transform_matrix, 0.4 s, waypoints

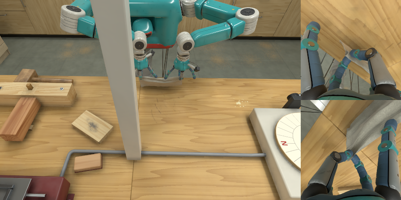R 355 9 949, 0 -1 -100, 100 3 0, 0, tips 0 -4 123, 80 0 120, 0 9 124, -85 0 118. L 360 217 950, 1 1 -100, 100 4 1, 0, tips 0 7 120, 75 0 122, 0 -6 119, -76 0 122. Camera 1118 84 1642, -65 -2 -76, -3 100 0
right matrix: -0.025 1.000 -0.001 0.355 1.000 0.025 -0.007 0.009 -0.007 -0.002 -1.000 0.949; gripper: 0.000; thumb: 0.000 -0.004 0.123; index: 0.080 0.000 0.120; middle: 0.000 0.009 0.124; ring: -0.085 0.000 0.118
left matrix: -0.037 0.999 0.007 0.360 0.999 0.037 0.005 0.217 0.005 0.007 -1.000 0.950; gripper: 0.000; thumb: 0.000 0.007 0.120; index: 0.075 0.000 0.122; middle: 0.000 -0.006 0.119; ring: -0.076 0.000 0.122

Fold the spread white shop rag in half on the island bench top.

right matrix: -0.026 1.000 -0.003 0.412 1.000 0.026 -0.007 0.006 -0.007 -0.003 -1.000 0.901; thumb: 0.000 0.011 0.114; index: 0.084 0.000 0.117; middle: 0.000 -0.012 0.110
left matrix: -0.031 1.000 -0.001 0.418 1.000 0.031 0.005 0.215 0.005 -0.001 -1.000 0.902; thumb: 0.000 -0.001 0.116; middle: 0.000 0.005 0.112; ring: -0.075 0.000 0.122
